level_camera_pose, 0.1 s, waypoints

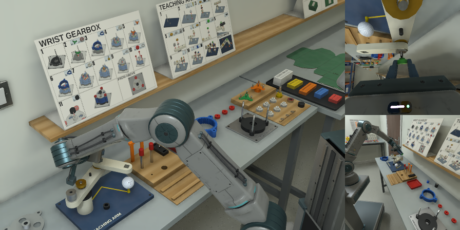R -260 812 1051, 21 57 79, -97 0 26, 27. Base. Camera 989, 0 54 84, 100 0 0
R435703513521557579403500526027 B500500500

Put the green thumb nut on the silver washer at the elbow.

R435704512522557579403500526017
